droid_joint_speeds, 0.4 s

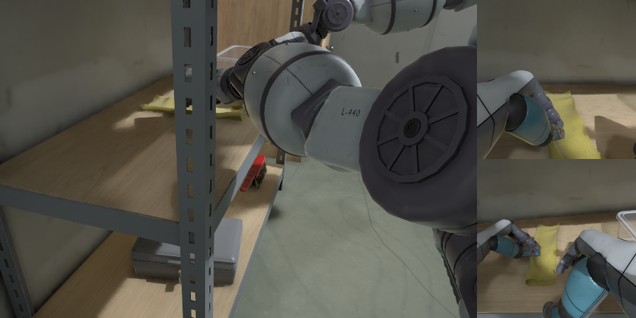R joints 9 49 -4 113 52 -31 40, 527 -329 504, 8 59 -81, 97 -23 -7, 36, tips 21 19 153, 21 97 155, 9 55 93. L joints 54 9 -63 87 -29 -41 102, 657 -252 473, 27 -59 -76, -96 -14 -24, 0, tips 21 -48 154, 26 -63 155, 9 -55 81. Torso joints 298. Camera 359 517 757, 22 -86 -45, -96 -27 4

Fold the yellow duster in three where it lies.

[-0.01, 0.01, 0.01, 0.01, 0.00, 0.00, 0.00, 0.70, 0.000, 0.000, 0.000, 0.000, 0.000, 0.000, 0.000, 0.000, 0.000, 0.00, 0.01, 0.00, 0.03, 0.02, -0.02, -0.02, 1.00, 0.000, 0.000, 0.000, 0.000, 0.000, 0.000, 0.000, 0.000, 0.000, 0.000]
